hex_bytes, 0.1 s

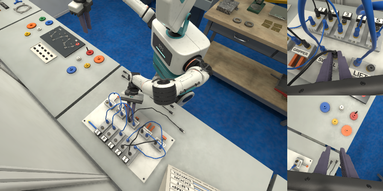R -328 546 760, -12 99 4, 39 1 92, 27. L -83 849 318, -14 75 -64, -98 0 21, 14. Base. Camera 1767, 0 87 49, 100 0 0

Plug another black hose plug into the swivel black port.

800800800800800800CA08197FF7E3800800800FF3800800800
